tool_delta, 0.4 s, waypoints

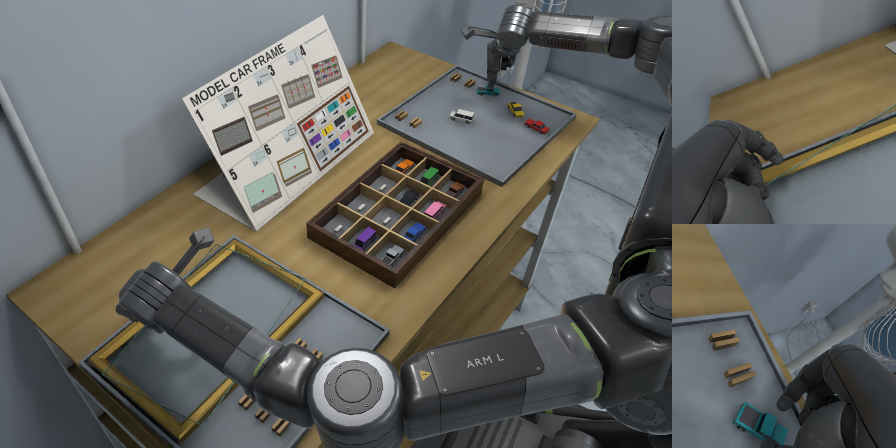R 388 815 1334, 0 100 -1, 13 1 99, 15, tips 15 26 124, 15 68 126, 6 43 74, -10 40 66, -21 39 59. L -280 772 581, 18 95 25, 82 0 -57, 55, tips 15 1 124, 15 -94 125, 6 -44 74, -10 -40 66, -22 -39 60. Base. Camera 868, -1 71 71, 100 1 0

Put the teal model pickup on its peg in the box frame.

R498507506499500500501t500499500i499500500m500500500r500501499l500500500 L500500500500500500499t500500500i500500500m500500499r500500500l500500500 B500500500
